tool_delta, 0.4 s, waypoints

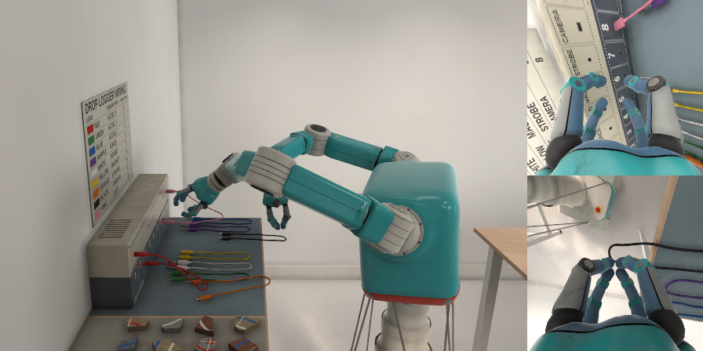R 63 606 1446, 18 98 0, -72 13 69, 8, tips 0 -11 123, 11 0 123, 0 11 123, -11 0 123. L -226 514 1360, -73 64 25, 66 55 52, 38, tips 0 25 123, 25 0 123, 0 -26 123, -26 0 123. Base. Camera 650, 0 29 96, 100 -2 0

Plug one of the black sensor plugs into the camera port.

R519538486478522500525t500489500i512500500m500512500r488500500 L500500500t500500500i500500500m500500500r500500500 B500500500
